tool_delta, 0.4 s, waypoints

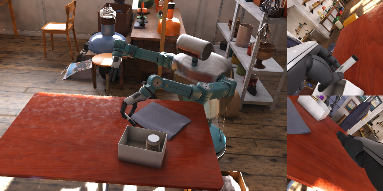R -140 802 1513, -3 99 -14, -22 -14 -97, 28, tips 55 104 74, 27 143 97, 4 150 106. L -46 789 1095, -20 97 -12, 83 23 50, 11, tips 16 -33 124, 20 -59 125, 5 -59 125. Camera 1684, 2 52 85, 100 -5 0

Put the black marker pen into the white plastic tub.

R500500500t500500500i499500500m500503496 L404494514503497491489t501489497i500506497m500504498
